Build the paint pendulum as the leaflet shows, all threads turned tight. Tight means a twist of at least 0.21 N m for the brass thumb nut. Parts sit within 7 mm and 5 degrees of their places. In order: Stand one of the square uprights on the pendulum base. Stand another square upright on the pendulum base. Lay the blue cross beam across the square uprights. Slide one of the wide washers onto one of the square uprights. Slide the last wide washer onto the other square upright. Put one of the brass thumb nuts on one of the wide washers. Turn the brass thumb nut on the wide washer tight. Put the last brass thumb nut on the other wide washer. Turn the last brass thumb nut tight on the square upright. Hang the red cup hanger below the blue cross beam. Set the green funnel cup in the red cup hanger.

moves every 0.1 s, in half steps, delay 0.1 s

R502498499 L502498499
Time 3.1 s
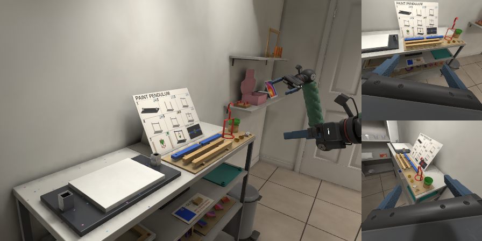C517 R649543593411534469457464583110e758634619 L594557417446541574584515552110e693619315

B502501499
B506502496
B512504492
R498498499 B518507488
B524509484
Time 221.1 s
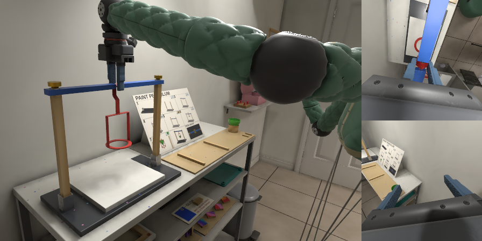C517 R635515636406534498485464592110e742607613 L454531427500600500579500439028e548503347

hold
hold
L504496501502500501515
hold
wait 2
L502496499
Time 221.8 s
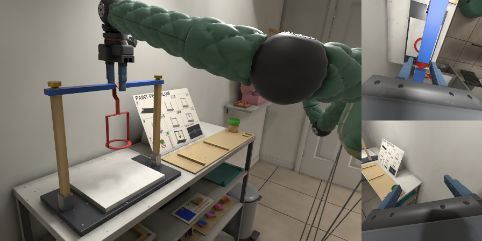C517 R635515636406534498485464592110e742607613 L454531427500600501579500439043e548504347

L502484499
L504468499
L512442510501498502500
L521420521505496506500
L541424544511494512500
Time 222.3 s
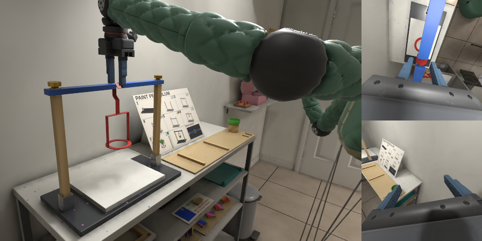C517 R635515636406534498485464592110e742607613 L454525428500600501580501440043e548502347

L560444566516494515497
L570456575520492516500
L569458577523492515500
L570464575521494514500e504500493
L573468578521494513500e500498500
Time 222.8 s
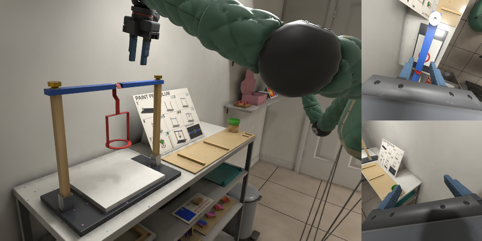C517 R635515636406534498485464592110e742607613 L470509447484597517582522447040e551500342

L575478578521494508500e496506505
L575490578519494506496e492508512
L577500577516494501500e492506514
L578510575516494496495
L578520575514494494500
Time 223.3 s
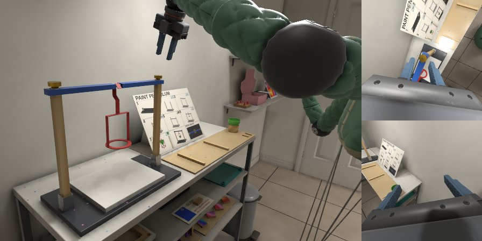C517 R635515636406534498485464592110e742607613 L488505466477592530583535456036e551500342

L576524575513494491500
L576534573512494489500
L575538570510494486497
L574542568508494486500
L572544567506492485500e477516543
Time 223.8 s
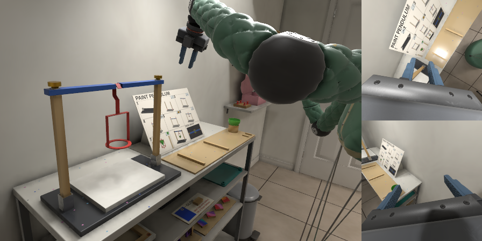C517 R635515637406534498485464592110e742607613 L510515488483590540589531466032e546505351

Re499498498 L572548567505492483500e478516546
L572546565507494483500
L571550563507494483500
L570544567507492483497
L572550567506492485500
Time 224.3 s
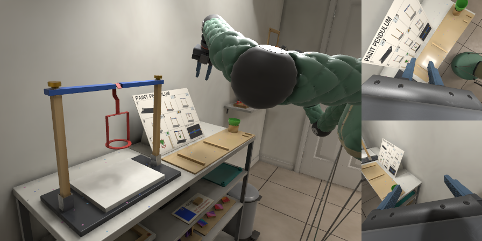C517 R635515637406534498485464592110e742607613 L527527505493590544594521473032e542509359

L571548565506492485500e481526557
L569546562508492486497
L572548565510490486500
L570548567512490489500
L570544567514492489500
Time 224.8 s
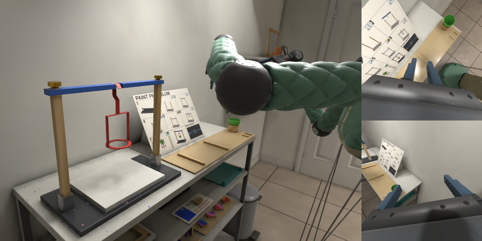C517 R635516637406534498485464592110e742606612 L546541524501587549598509483028e537517373

L568544566514492489500
L569546569515490492500e491544564
L567546568516490494500
L569546569518490495500
L568544566520490496500
